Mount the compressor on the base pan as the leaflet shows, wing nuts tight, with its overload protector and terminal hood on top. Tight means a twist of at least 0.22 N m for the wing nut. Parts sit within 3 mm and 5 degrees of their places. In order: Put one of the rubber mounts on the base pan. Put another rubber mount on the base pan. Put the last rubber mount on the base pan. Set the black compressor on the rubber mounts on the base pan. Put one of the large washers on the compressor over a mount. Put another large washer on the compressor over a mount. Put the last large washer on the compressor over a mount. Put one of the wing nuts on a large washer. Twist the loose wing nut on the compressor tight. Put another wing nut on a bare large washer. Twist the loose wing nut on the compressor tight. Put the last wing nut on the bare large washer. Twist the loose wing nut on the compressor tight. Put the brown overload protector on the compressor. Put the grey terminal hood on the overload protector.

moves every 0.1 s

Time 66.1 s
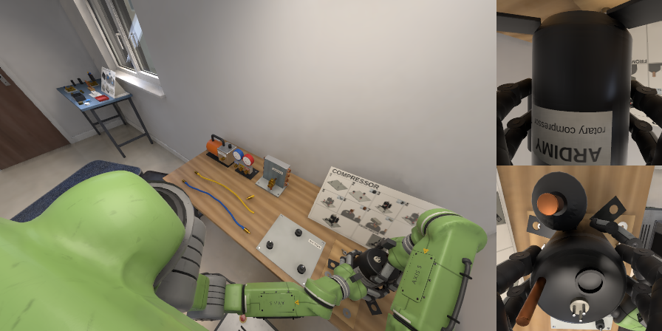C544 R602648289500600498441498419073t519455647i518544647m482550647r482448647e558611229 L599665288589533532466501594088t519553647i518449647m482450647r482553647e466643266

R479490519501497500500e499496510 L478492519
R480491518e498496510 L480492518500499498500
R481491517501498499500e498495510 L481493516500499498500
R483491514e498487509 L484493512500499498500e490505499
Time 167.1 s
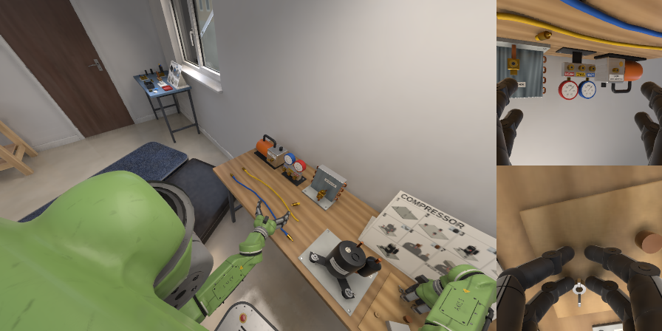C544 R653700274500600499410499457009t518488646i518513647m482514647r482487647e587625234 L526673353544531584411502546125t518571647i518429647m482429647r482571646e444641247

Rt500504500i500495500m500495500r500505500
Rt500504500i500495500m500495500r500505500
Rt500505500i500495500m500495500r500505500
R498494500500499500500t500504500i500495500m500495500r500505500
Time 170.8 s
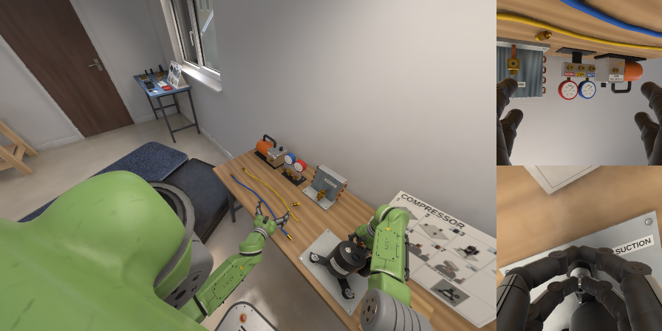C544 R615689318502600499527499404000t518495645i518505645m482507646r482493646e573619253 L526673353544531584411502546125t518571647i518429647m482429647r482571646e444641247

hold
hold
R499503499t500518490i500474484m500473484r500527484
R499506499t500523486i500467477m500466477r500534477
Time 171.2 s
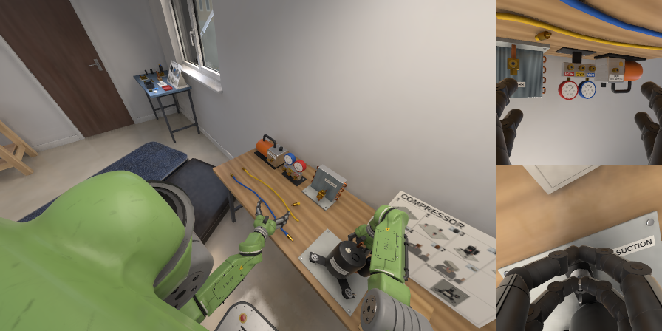C544 R615690318502600499527499404000t518495645i518505645m482507646r482494646e573619253 L526673353544531584411502546125t518571647i518429647m482429647r482571646e444641247

R499505499
Ri500467477m500466477
hold
hold
Rt500488501i500506500m500504499r500494500
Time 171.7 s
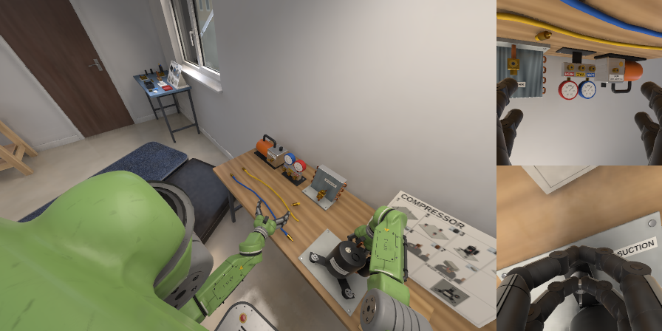C544 R615691318502600499527499404000t518495645i518505645m482507646r482494645e573620253 L526673353544531584411502546125t518571647i518429647m482429647r482571646e444641247

Rt500486501i500509501m500509501r500494499
Rt500486501i500515505m500515505r500494499
Rt500488501i500515505m500515504r500493499
Ri500515503m500515503r500490501
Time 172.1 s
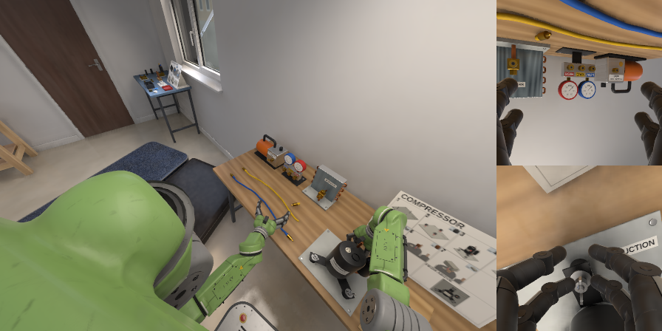C544 R615691318501600499527499404021t518480646i518517649m482520649r482488644e573620253 L526673353544531584411502546125t518571647i518429647m482429647r482571646e444641247

Ri500516502m500516502r500489502
Ri500516502m500516502r500490502
Rt500499500i500516501m500516501
Ri500516500m500516500
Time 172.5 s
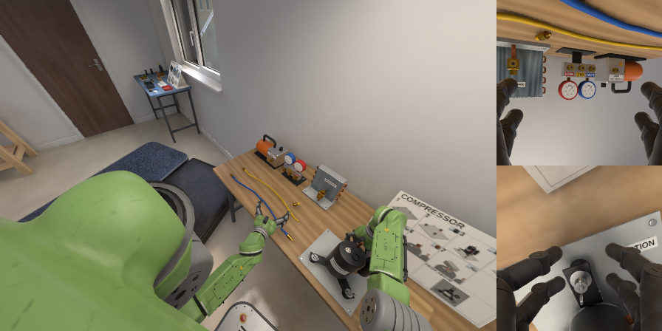C544 R615691318502600499527499404046t518476646i518538651m482540651r482476646e573620253 L526673353544531584411502546125t518571647i518429647m482429647r482571646e444641247

Ri500516499m500516499
Ri500516499m500514498
Ri500516498m500513497
R499499500i500516497m500512497
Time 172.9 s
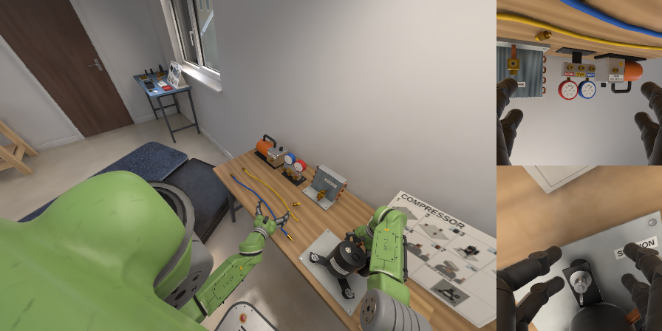C544 R615691318502600499527499404063t518475646i518555650m482555650r482475646e573620253 L526673353544531584411502546125t518571647i518429647m482429647r482571646e444641247

R496499501500497500500i500516496m500510497
R492499503500493500500i500516495
R491500504500492500500i500516494
R491501505500492500500i500515493
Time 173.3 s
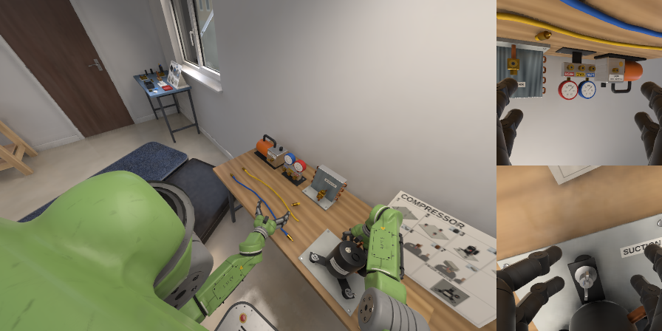C544 R612692320502600499536499407085t518475646i518576644m482565647r482475646e572620253 L526673353544531584411502546125t518571647i518429647m482429647r482571646e444641247

R491501505500491500500i500515493
R490500505500491500500i500514492
R490500505500492501500i500511494
R490500505500492501500i500509495
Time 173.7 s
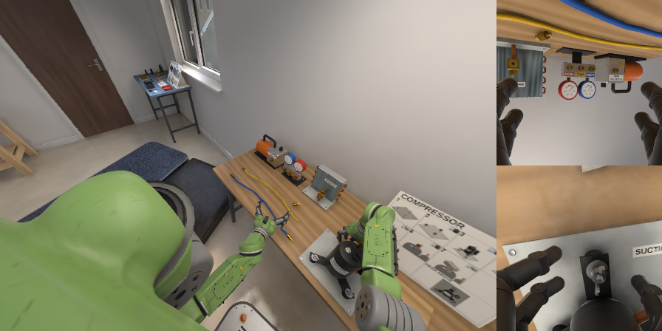C544 R609692322501600499546499411099t518475646i518590637m482565647r482475646e571619255 L526673353544531584411502546125t518571647i518429647m482429647r482571646e444641247

R491499504500492500500
R491499504500492500500i500506496
R490500505500492500500i500506496
R490501505500492500500i500505496
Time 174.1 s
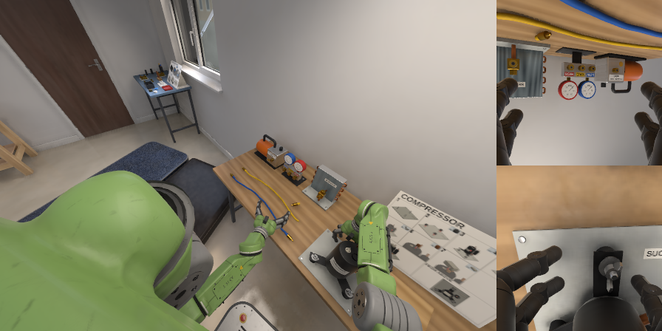C544 R605692324501600499557499418107t518475646i518599632m482565647r482475646e569619256 L526673353544531584411502546125t518571647i518429647m482429647r482571646e444641247

R491501505500492500500i500505496
R492500505501492500500
R495499503
hold
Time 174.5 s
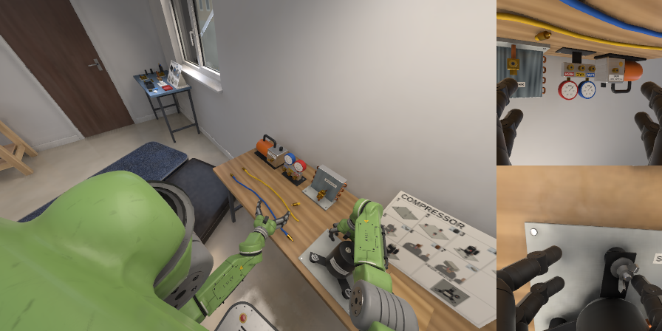C544 R601693326501600500565499424112t518475646i518603628m482565647r482475646e568619257 L526674353544531584411502546125t518571647i518429647m482429647r482571646e444641247

R500499499500500500500
hold
R498500499
R490500503
R482500507
R482500511
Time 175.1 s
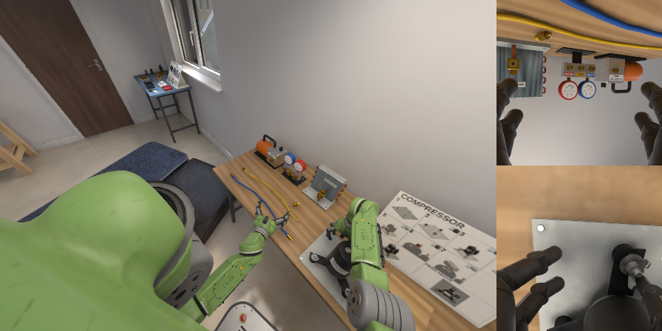C544 R598693328501600500565499424112t518475646i518603628m482568646r482475646e566619258 L526673353544531584411502546125t518571647i518429647m482429647r482571646e444641247

R486499512m500497501
R491498503m500491502
R497498492m500490502
R503500491m500494501
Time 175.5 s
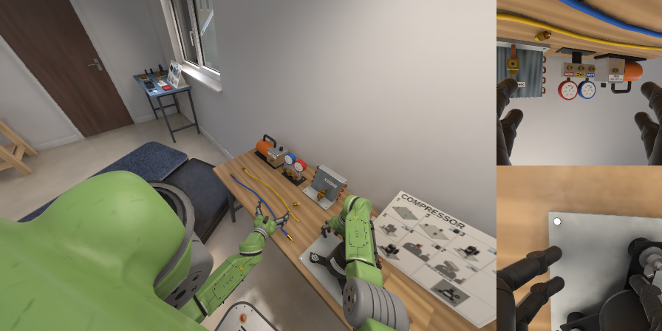C544 R594693329501600500565499424112t518475646i518603628m482563647r482475646e565619258 L526674353544531584411502546125t518571647i518429647m482429647r482571646e444641247

R509500499m500501500
R511499508m500504499
R511499513m500505499
R510499513m500507499
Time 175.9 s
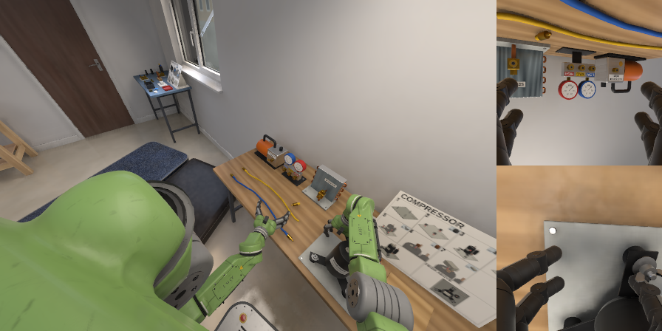C544 R598693332501600499565499424112t518475646i518603628m482563647r482475646e568616263 L526673353544531584411502546125t518571647i518429647m482429647r482571646e444641247

R511499508m500509498
R516499501m500510498
R520499495m500511497
R519499487m500513496
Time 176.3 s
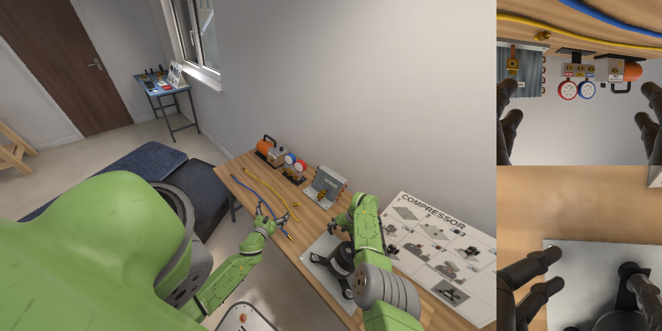C544 R604693333501600500564499424112t518475646i518603628m482565648r482475646e571613265 L526674353544531584411502546125t518571647i518429647m482429647r482571646e445641247

R515499484m500512495
R508500493m500507496
R501499507m500496500
R494499507m500492503
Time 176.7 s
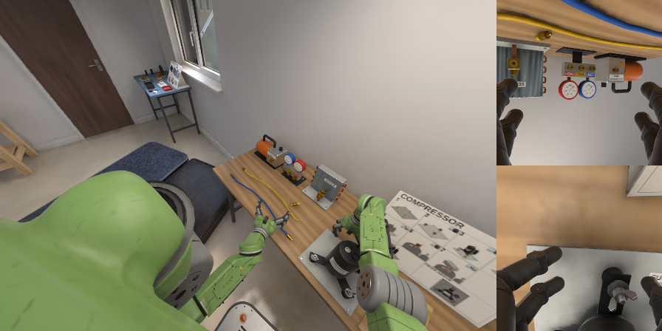C544 R607693332501600500565499424112t518475646i518603628m482574643r482475646e573612265 L526673353544531584411502546125t518571647i518429647m482429647r482571646e444641247

R490500499m500492503
R489500489t500501500
R490499483m500497501
R489500485m500497501
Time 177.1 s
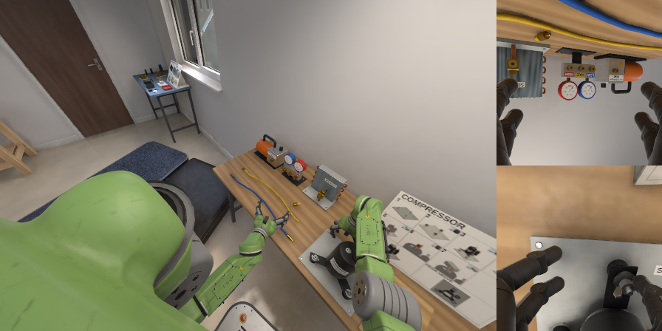C544 R603693329502600500565499424111t518476646i518603628m482567646r482475646e569616259 L526674353544531584411502546125t518571647i518429647m482429647r482571646e444641246

R488500491m500496501
R484501498m500494502
R480501504t500499500m500492502
R479500510m500489503
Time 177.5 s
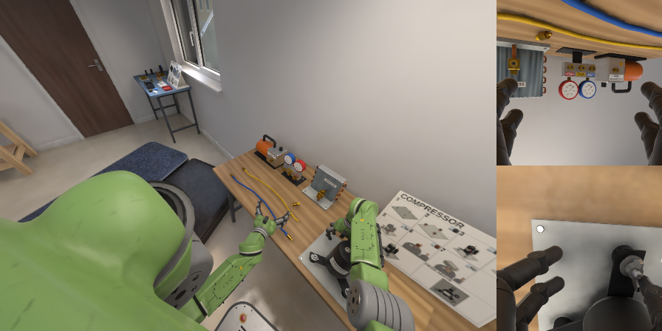C544 R597693328502600500565499424111t518476646i518603628m482569646r482475646e566619258 L526673353544531584411502546125t518571647i518429647m482429647r482571646e444641247

R483499513m500486503
R490499503m500486503
R497500491m500497500
R503500491m500506499
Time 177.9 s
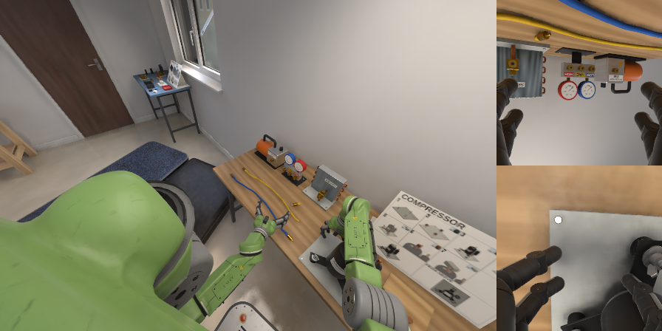C544 R593693330501600499565499424112t518475646i518603628m482556649r482475646e564619257 L526674353544531584411502546125t518571647i518429647m482429647r482571646e444641247

R509498499m500510498
R512498508
R511499514
R511498513m500506498
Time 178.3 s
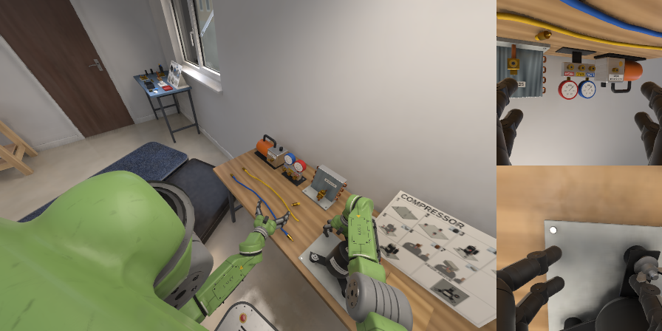C544 R597693332501600499565499424112t518475646i518603628m482564647r482475646e567616263 L526673353544531584411502546125t518571647i518429647m482429647r482571646e444641248

R511498507m500506498
R515498500m500507497
R519499493m500509497
R520500487m500513496
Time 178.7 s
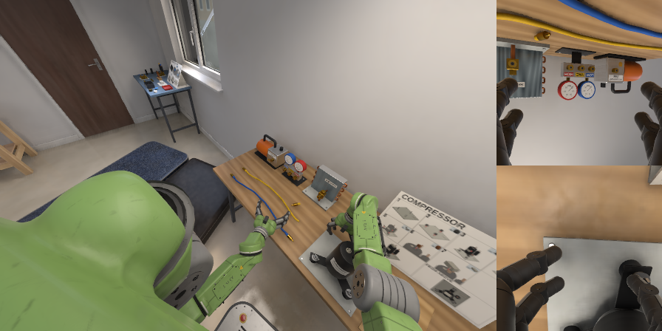C544 R603693333501600500564499423112t518475646i518603628m482561647r482475646e571613264 L526674353544531584411502546125t518571647i518429647m482429647r482571646e445641247

R516500484m500515495
R509500493m500514495
R502500506m500504499
R495500507m500494503
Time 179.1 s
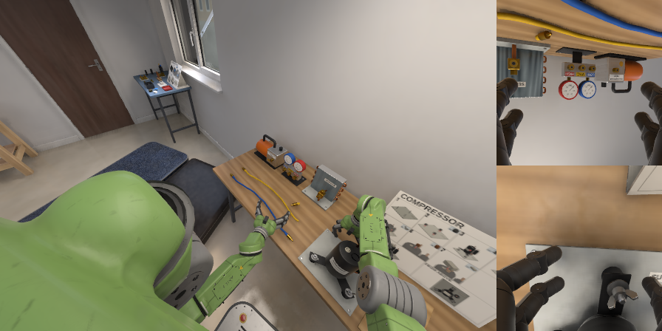C544 R607693332501600500565499424112t518475646i518603628m482577642r482475646e572613265 L526673353544531584411502546125t518571647i518429647m482429647r482571646e444641247

R491499499m500490504
R489499490
R489498485t500501500m500495501
R488499485m500494501
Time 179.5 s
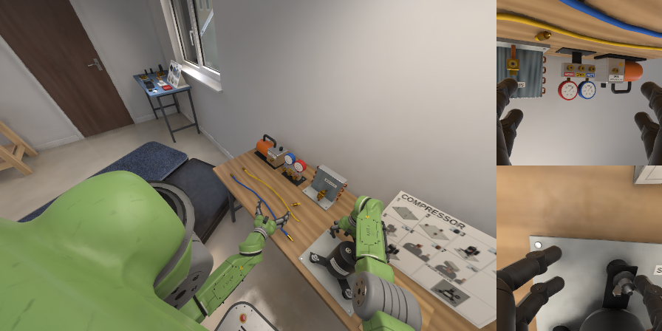C544 R603693329501600500565499424112t518475646i518603628m482568646r482475646e569617259 L526674353544531584411502546125t518571647i518429647m482429647r482571646e444641246

R488500490m500492502
R485500498m500492502
R482500505m500491502
R482500511m500491503
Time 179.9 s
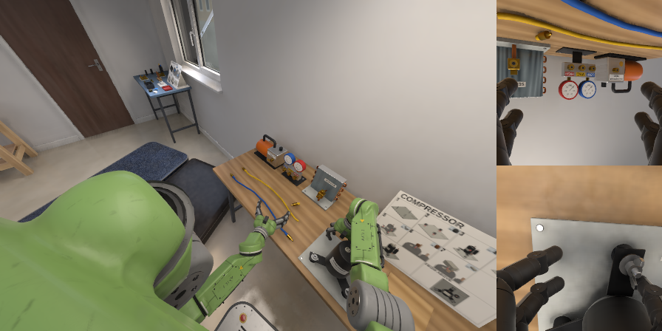C544 R598693328501600500565499424111t518476646i518603628m482567646r482475646e566619258 L526673353544531584411502546125t518571647i518429647m482429647r482571646e444641247

R484499513t500499500m500490503
R490499503
R496499491m500499500
R504500490m500506498
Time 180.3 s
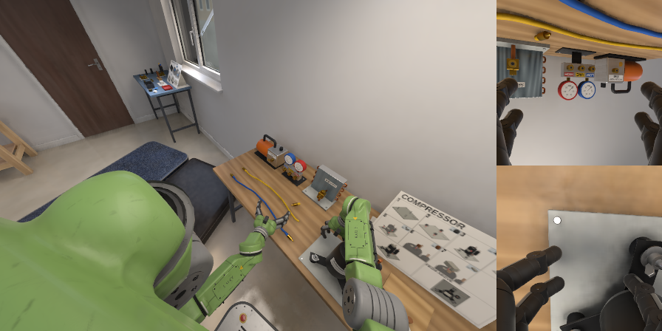C544 R593693329501600500565499424112t518475646i518603628m482558649r482475646e564620257 L526674353544531584411502546125t518571647i518429647m482429647r482571646e444641247

R510499499m500507498e506492505 Le500501500
R511500508m500506498
R509500514
R509500513m500502499
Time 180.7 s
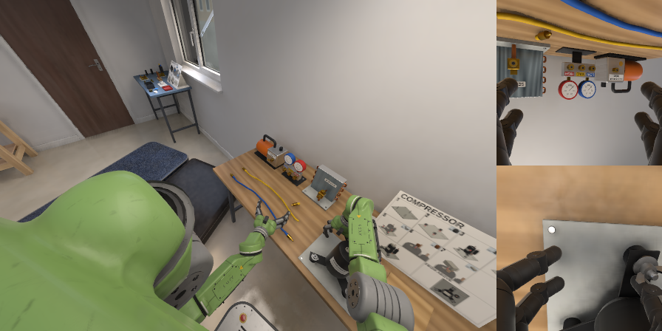C544 R597694332500600499564499423112t518475646i518603628m482565646r482475646e567616262 L526673353544531584411502546125t518571647i518429647m482429647r482571646e444641248

R512498509m500502500
R516499502m500505499
R520498495m500506499
R520499488m500510498
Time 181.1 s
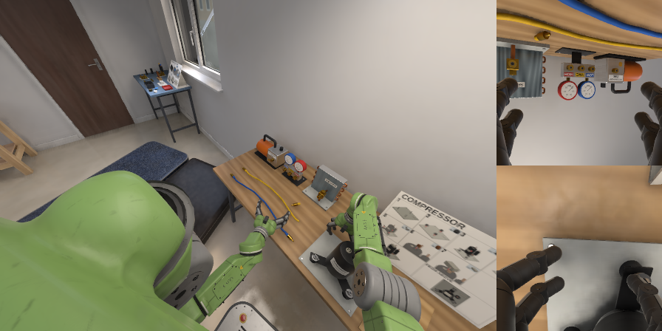C544 R603693333501600499564499423112t518475646i518603628m482561648r482475646e571612264 L526674353544531584411502546125t518571647i518429647m482429647r482571646e444641247

R516499485m500513496
R509500494m500515495
R502499506
R499499508m500497500
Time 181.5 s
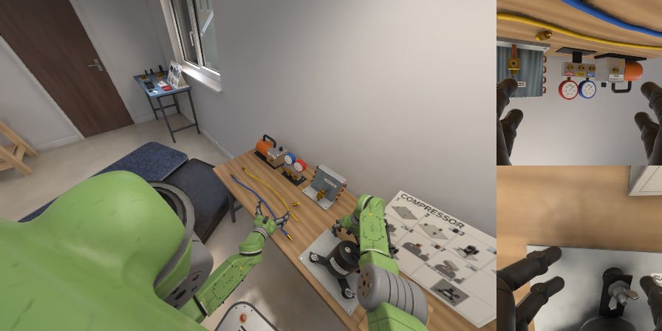C544 R607693332501600500565499424112t518475646i518603628m482576644r482475646e573612265 L526673353544531584411502546125t518571647i518429647m482429647r482571646e444641247

Rm500492502
Rm500491503
Rt500501500
Rm500497501
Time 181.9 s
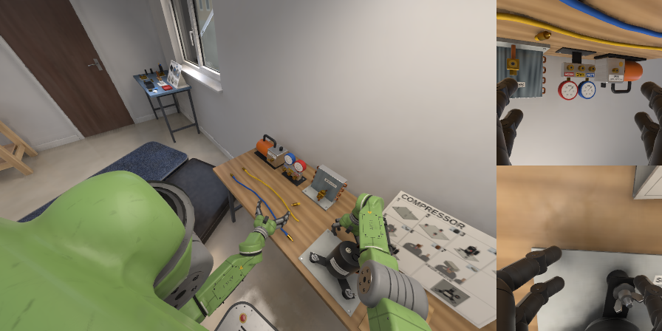C544 R607694333501600500565499424112t518475646i518603628m482568646r482475646e573611265 L526674353544531584411502546125t518571647i518429647m482429647r482571646e444641247

R500499499
R498499498
R493499496
R490500492
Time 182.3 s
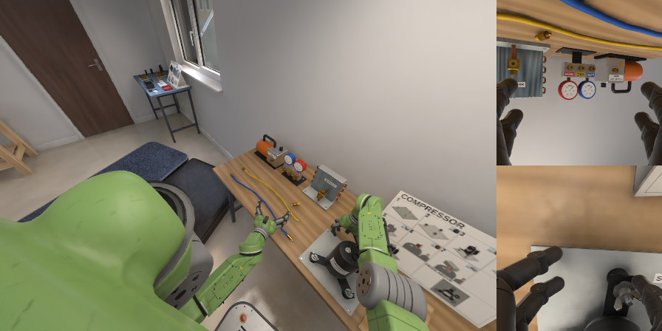C544 R606693332501600500565499424111t518476646i518603628m482566646r482475646e572612264 L526673353544531584411502546125t518571647i518429647m482429647r482571646e444641247

R490499486
R490499484
R489500487
R486500493m500498501
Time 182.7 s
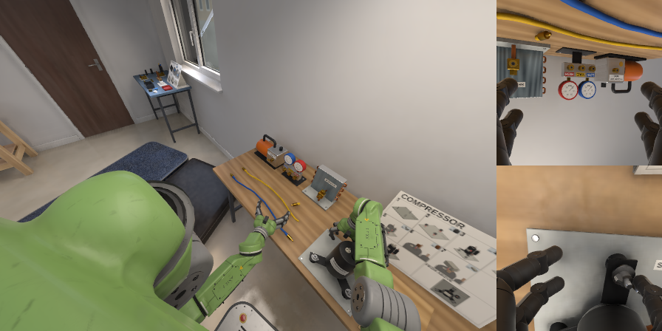C544 R602693328502600500565499424111t518476646i518603628m482567646r482475646e568617258 L526673353544531584411502546125t518571647i518429647m482429647r482571646e444641247

R482499500m500496502
R481499507m500493503
R482500513t500499500m500489503
R487500509m500485503
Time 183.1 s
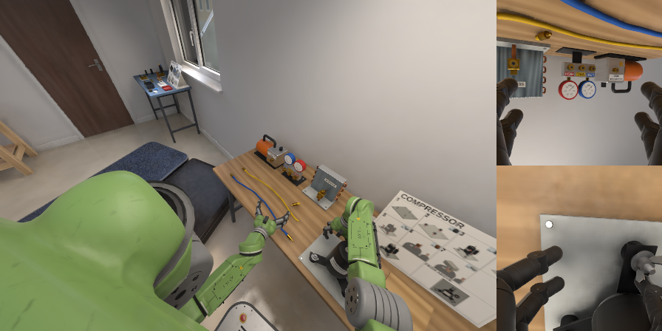C544 R595694330501600500565499424111t518476646i518603628m482568647r482475646e565618260 L526673353544531584411502546125t518571647i518429647m482429647r482571646e444641247

R493500496m500487503
R500500490m500498500
R507500495m500506498
R511499504m500509498
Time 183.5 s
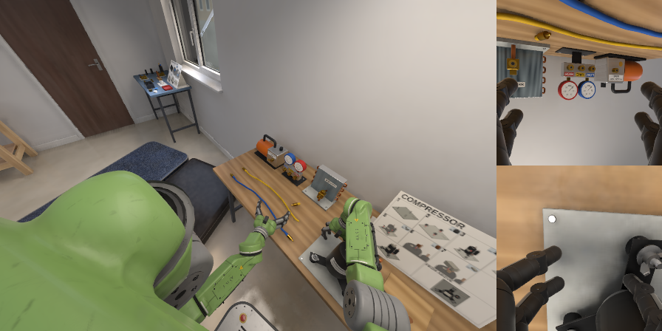C544 R594694328501600500565499424112t518475646i518603628m482557649r482475646e565619258 L526673353544531584411502546125t518571647i518429647m482429647r482571646e444641247

R511500512
R511500514m500507498
R511499511m500507498
R514498504m500509497
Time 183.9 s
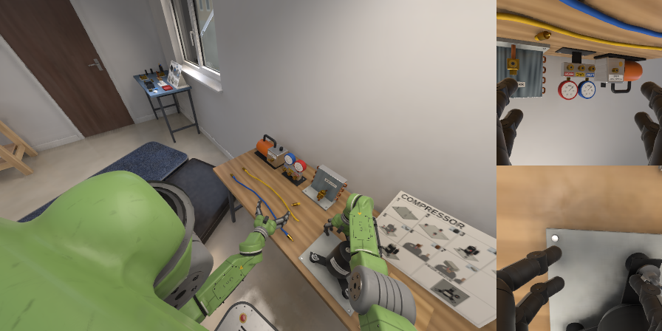C544 R599694333501600499564499423112t518475646i518603628m482564647r482475646e569614264 L526674353544531584411502546125t518571647i518429647m482429647r482571646e445641247

R519497497m500510497
R520498490m500513496
R517499484m500515495
R512499488m500515495
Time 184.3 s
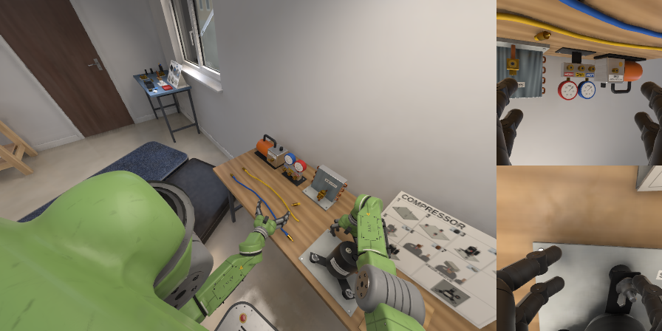C544 R605693332501600500565499424112t518475646i518603628m482567646r482475646e572613263 L526674353544531584411502546125t518571647i518429647m482429647r482571646e444641246

R506499501m500505498
R500499507m500494502
R493499503m500490503
R489500495t500501500m500491503
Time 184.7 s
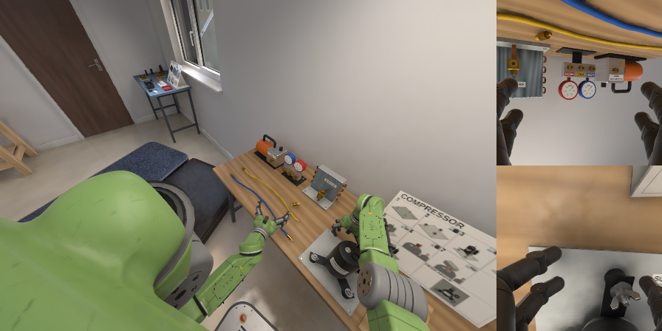C544 R607694332501600500565499424112t518475646i518603628m482573644r482475646e572612265 L526673353544531584411502546125t518571647i518429647m482429647r482571646e444641247

R488499488
R489499485m500496501
R488500487m500495502
R486500494m500493502
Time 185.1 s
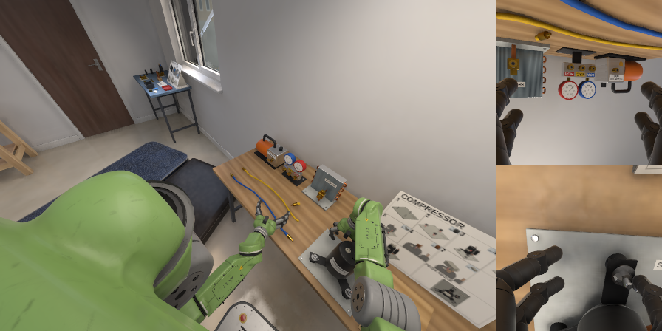C544 R602693328502600500565499424111t518476646i518603628m482567646r482475646e568617258 L526673353544531584411502546125t518571647i518429647m482429647r482571646e444641247

R482500502m500493502
R481500508m500491502
R482500513m500489502
R487499509m500487503
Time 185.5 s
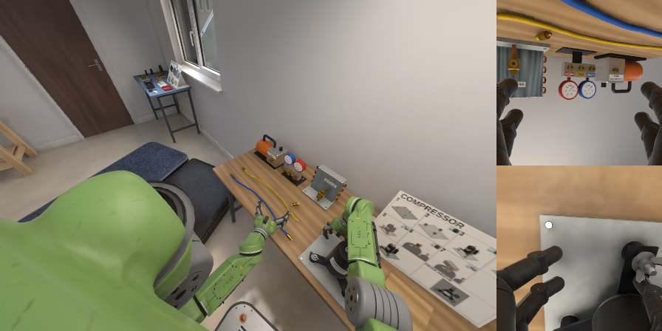C544 R596694329501600499565499424111t518476646i518603628m482568646r482475646e565618260 L526673353544531584411502546125t518571647i518429647m482429647r482571646e444641247

R493498498m500486503
R498500489m500499500
Rm500507498
Rm500509498
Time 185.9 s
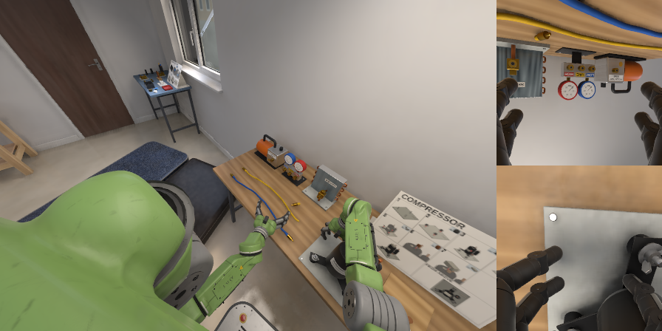C544 R593694328501600500565499424111t518476646i518603628m482557649r482475646e564619257 L526674353544531584411502546125t518571647i518429647m482429647r482571646e444641247

Rm500507498
Rm500504499
R503499499
R509497498t500499500
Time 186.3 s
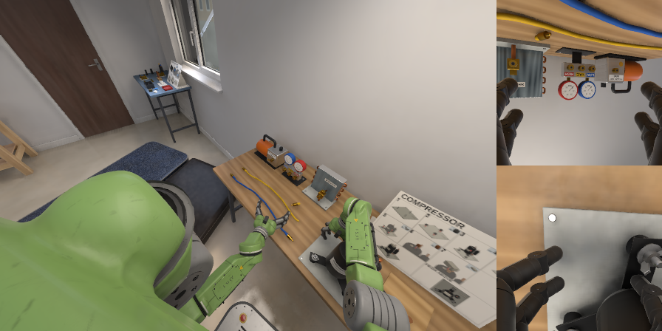C544 R594694328501600500565499424111t518476646i518603628m482565646r482475646e564619257 L526673353544531584411502546125t518571647i518429647m482429647r482571646e444641247

R510496501
R505497506
R503498510
R506498511m500499501
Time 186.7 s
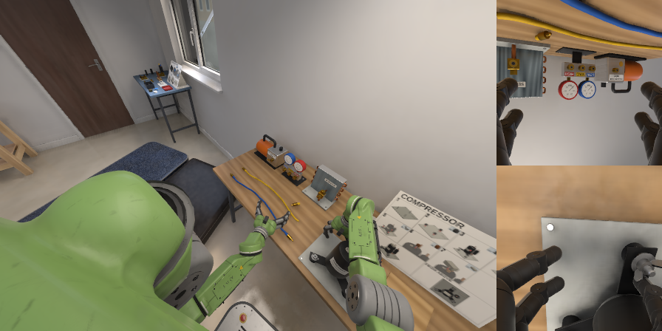C544 R596693330501600499564499424112t518475646i518603628m482568646r482475646e567617261 L526673353544531584411502546125t518571647i518429647m482429647r482571646e444641247

R508497510m500495502
R510497509m500492503
R511497510m500489503
R513497510m500485504
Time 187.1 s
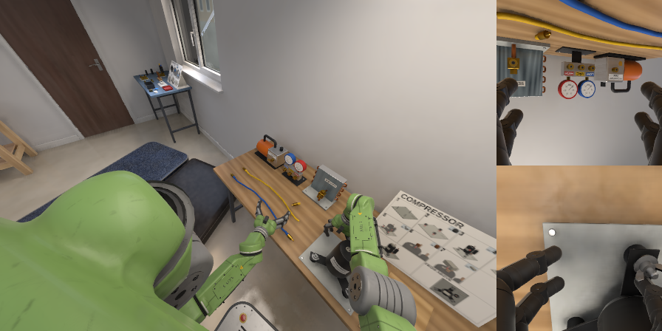C544 R598693333500600498561498421112t518475646i518603628m482569646r482475646e570614265 L527673354544531584411502546125t518571647i518429647m482429647r482571646e446641248

R513497510m500484503 L502501501500500500500
Rm500484503
Rt500501500m500485503
Rm500485503
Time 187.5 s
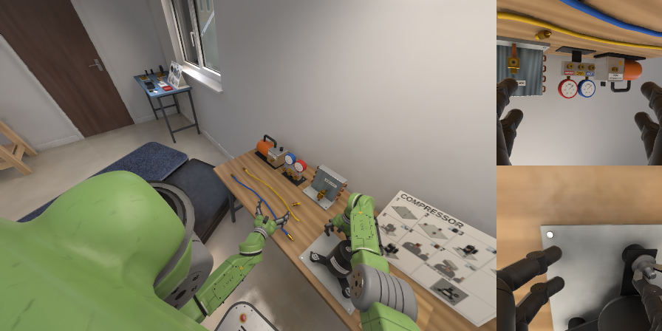C544 R599693333500600497559498420112t518476646i518603628m482567646r482475646e570613266 L527673354545530584411503546125t518571647i518429647m482429647r482571646e446641249

hold
R510497511
R511497512
R512497513
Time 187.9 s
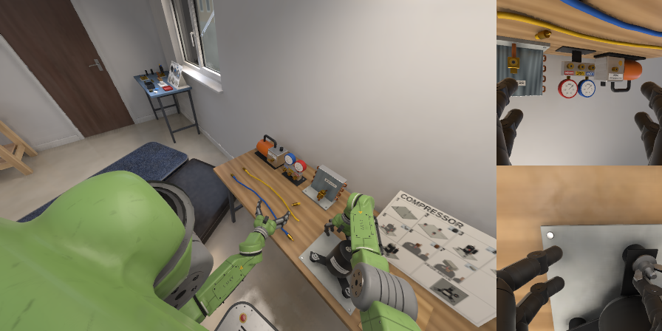C544 R599694333500600497559498419111t518476646i518603628m482568646r482475646e571613267 L527673354545530584411503546125t518571647i518429647m482429647r482571646e446641249

R512497514t500499500
hold
R513497513
hold
